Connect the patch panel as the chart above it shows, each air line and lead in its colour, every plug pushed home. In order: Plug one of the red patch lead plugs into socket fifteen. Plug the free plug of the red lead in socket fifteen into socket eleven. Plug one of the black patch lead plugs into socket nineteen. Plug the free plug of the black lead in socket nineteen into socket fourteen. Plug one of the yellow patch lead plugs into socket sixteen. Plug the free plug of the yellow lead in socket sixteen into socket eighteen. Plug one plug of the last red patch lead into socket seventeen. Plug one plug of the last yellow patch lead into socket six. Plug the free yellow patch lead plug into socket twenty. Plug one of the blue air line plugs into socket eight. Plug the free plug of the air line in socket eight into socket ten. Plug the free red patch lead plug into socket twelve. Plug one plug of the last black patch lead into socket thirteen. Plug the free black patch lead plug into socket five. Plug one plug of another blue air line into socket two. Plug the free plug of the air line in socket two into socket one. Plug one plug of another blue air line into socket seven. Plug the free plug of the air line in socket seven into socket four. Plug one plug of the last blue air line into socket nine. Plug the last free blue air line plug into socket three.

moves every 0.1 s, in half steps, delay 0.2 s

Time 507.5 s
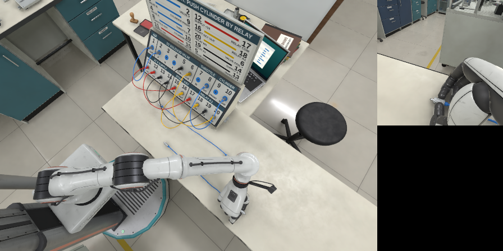C569 R547728225534590472434501425000t525551653i526581656m509562598r486557588l470557579e448635262

R497488499i502490495m500500496r500501496l500501497
R497484499t501507497i501493496m500500496r500501496l500501497
R496482501t501504498i501495497m500501497r499501497
R498480501i501496498m500501497r499502498l500501498
R497478499t501505498m500501498
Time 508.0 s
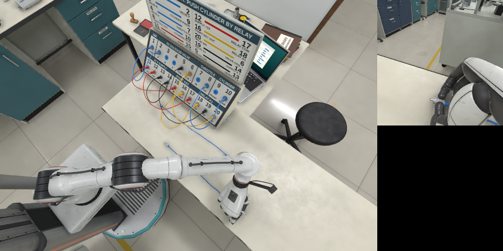C569 R547726225534590472434502425000t525552654i526580656m509562591r486558581l469559574e447633262

R497486499t501506498i501495498m500501499r500502499
hold
hold
hold
R498478501501496502500
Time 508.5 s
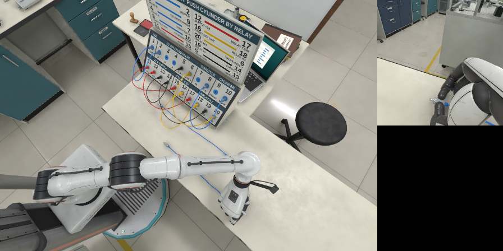C569 R547723225534590472434502425000t525552654i526580656m509564589r486560580l469559572e447632261

R497458503500494504500
R496438506498492507500t501507497i501493497
R495432510499490509500t501509496i501492496
R491426516498486511500t501510496i501491496
R485430523496484512500t502512495i502489495
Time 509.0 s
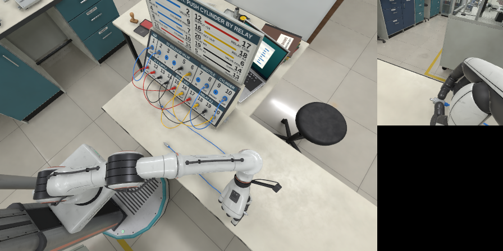C569 R547714226532591473438499421000t525552654i526580656m509564589r486561580l469559572e444627262

R478436532496482512500t502513494i503488494
R474442538495480515500t502514493i503487493
R473446540495478515500
R471450541495478515500t502515493i501486493
R470454544494478513500
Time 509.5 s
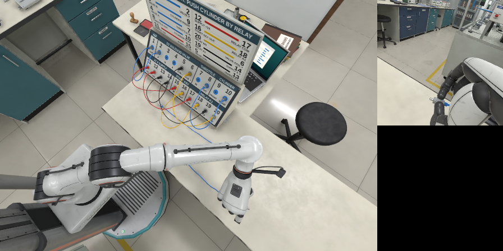C569 R542696235525594476454490412000t525553654i528580656m509564589r486561580l469559572e437616266

R470458544492478514500
R469458546492478514500
R467460549494478513500
R466462552492478512500
R465464554492476512500
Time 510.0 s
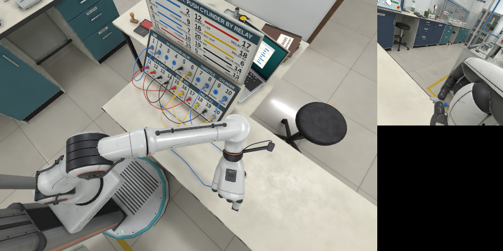C569 R534684247519595475477480405000t525553655i526580657m509564589r486561580l469559572e427605270

R465468554491476510500
R463468555491478510500
R464470557488478509500
R465472559488478509500
R465476559490478506500
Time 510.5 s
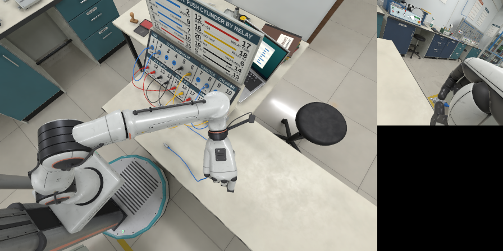C569 R525675263515594470501470405000t525553655i526580657m509564589r486561580l469559572e416598275

R465476559490478506500
R465478560490478506500
R466480562490478506500
R465480560489478504500
R465482560489478504500
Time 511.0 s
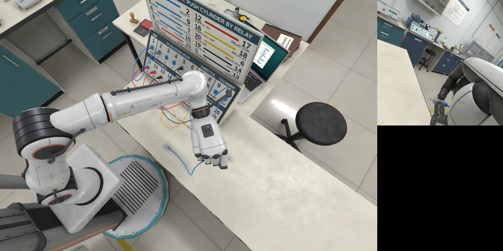C569 R516669279517592464524460411000t525553655i526580657m509564589r486561580l469559572e407593279

R468482562489478504500
R467484564489476504500
R467486564488476502500
R466488562490478502500
R469490563490478502500
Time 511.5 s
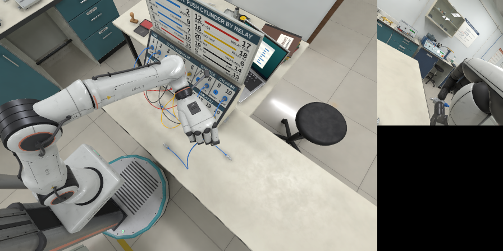C569 R508664297522588457544452424000t525553655i526580657m509564589r486561580l469559572e399591283

R471490565490476502500t502513493i503488493
R471492565489478500500t502511494i502489494
R471494565489478500500t501510495i501490495r499501499
R474496566489476500500t501511494i501489494
R476496565491478499500t502513494i503488494
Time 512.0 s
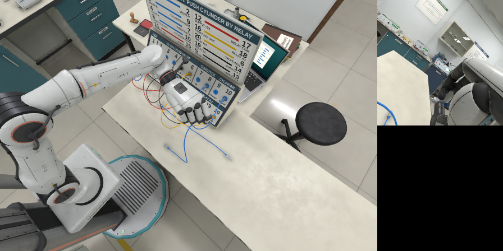C569 R500662315531583453559444441000t525553655i526580657m509564589r486561579l469559572e394590288

R476498567491478499500t502512494i502489494
R479500568491476499500t501507497i501493497
R478502566491476499500t501508496i501492496
R478504564493478498500t501510495i502491495
R480508565493478498500t501511494i502489494
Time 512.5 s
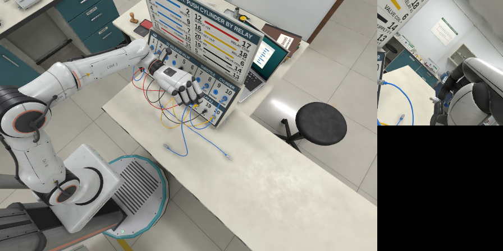C569 R495661334542577453569439462000t525553655i526580657m509564589r485561579l469559572e390592293

R484514564491478499500t501510495i501491495
R486518565491478499500t502511494i502489494
R492522563493480498500t502513494i503488494
R498532556496484500500t501511495i502489495
R506542554496486500500t501513494i501488494
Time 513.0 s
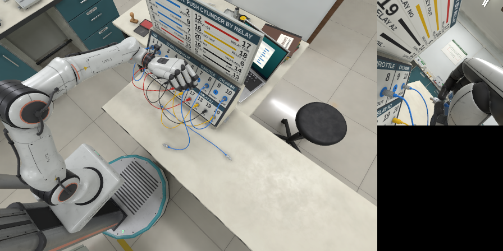C569 R491665353552573455574436482000t525553655i526580657m509564589r485561579l469559572e389595300

R512548547497488499500t501514493i501487493
R514548542498490501500t502515492i503486492
R511540530
R506524517500496500500i503485492
R504510505t501514493i502487493
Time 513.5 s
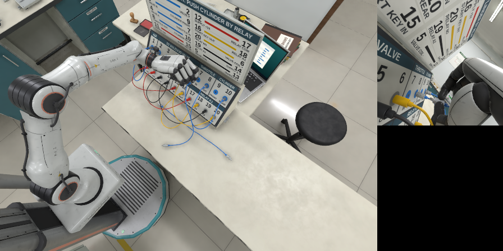C569 R493676367557571458576435492000t525553655i526579657m509564589r485561579l469559572e391603308

R502502499t500509496i501491496
Rt500507497i501493497
hold
hold
hold
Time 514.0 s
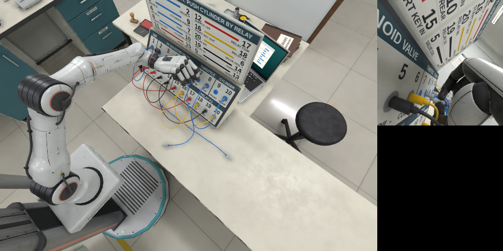C569 R494680369557571459576435494000t524553655i526580657m509564589r485561579l469559572e392605310

R500498496
R502498495
hold
hold
hold
R502502499
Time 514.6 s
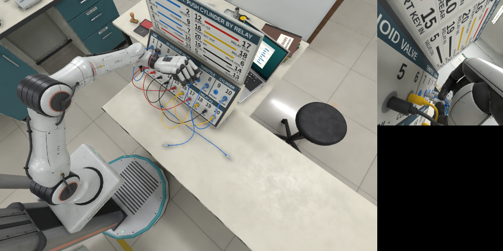C569 R495680369557571459576435494000t524553655i526580657m509564589r485561579l469559572e392605310

R503504503
R507506506
R507506508
R508506510
R507506508499500498500t501509495i502491495
R507504506t502511495i502490495
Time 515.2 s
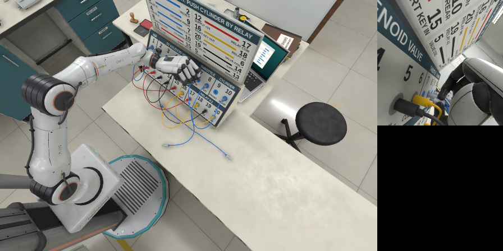C569 R496681371557571459576435494000t524553655i526580657m509564589r485561579l469559572e394607312

R503504503t502512494i502488494
Rt502514494i502487493
R502498499t502515493i503486492
Rt502516492i503485491
hold
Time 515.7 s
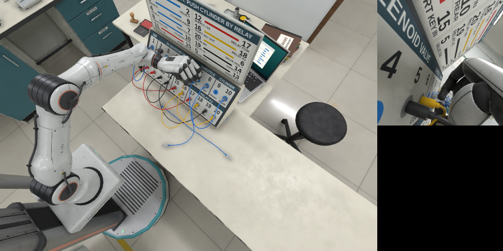C569 R497683372558570458575435494000t524553655i526579657m509564589r485561579l469559572e394609314

Rt503519490i504482489
R500498500t504524487i505478486
R500500500t504525486i505477485
R503500501
R503500501
